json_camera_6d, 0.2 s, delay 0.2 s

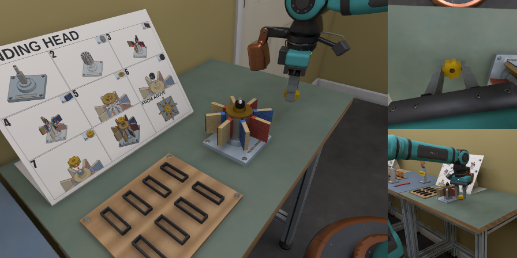R 252 -93 673, 4 81 59, -43 55 -72, 35. Camera 408, -4 -81 -59
{"arm": {"position": [0.252, -0.093, 0.673], "rotation": [0.902, 0.223, -0.370, -0.430, 0.548, -0.717], "gripper": 0.035}}

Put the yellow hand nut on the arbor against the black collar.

{"arm": {"position": [0.207, -0.096, 0.634], "rotation": [0.897, -0.287, 0.335, 0.439, 0.512, -0.738], "gripper": 0.026}}
